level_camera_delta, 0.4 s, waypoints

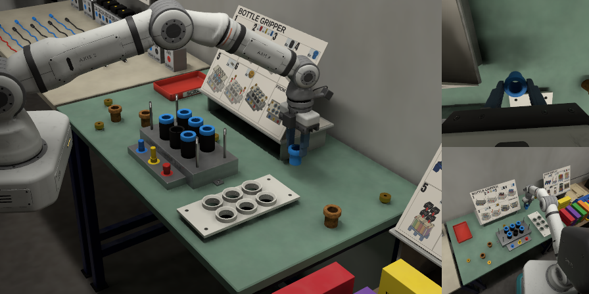R 210 814 1413, 0 100 1, 56 0 -83, 43. Base. Camera 1731, 0 50 87, 100 -1 0

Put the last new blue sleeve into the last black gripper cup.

R485457509500500500491 B500500500
